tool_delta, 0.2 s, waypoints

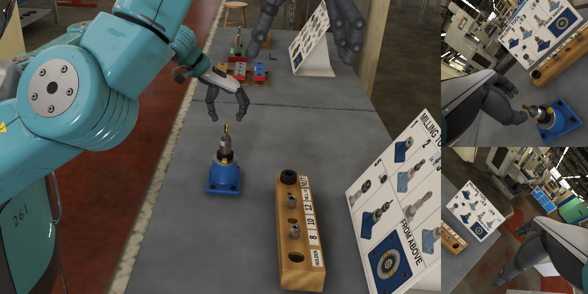R 104 161 559, 0 100 0, 100 0 2, 96, tips 15 -12 123, 21 106 124, 4 106 125. L 31 487 1071, 9 99 8, -100 9 -1, 45, tips 15 -17 124, 21 -77 126, 4 -77 125. Base. Camera 691, 1 48 88, 100 -3 0

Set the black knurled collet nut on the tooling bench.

R500500501 L505485501499499500504t501502500i500498500m500498500 B500500500
